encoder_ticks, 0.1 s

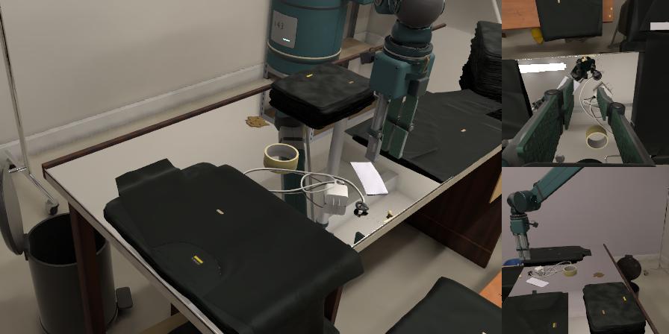R joints -50 58 118 0 91 -35, 721 830 897, -1 -1 -100, 100 -8 -1, 45. Torso joints 187. Camera 1619 1313 1471, -60 -58 -55, -72 69 7
1476,2703,3386,2046,3083,1651,45,187

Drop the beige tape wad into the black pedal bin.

1463,2744,3372,2046,3074,1629,45,187
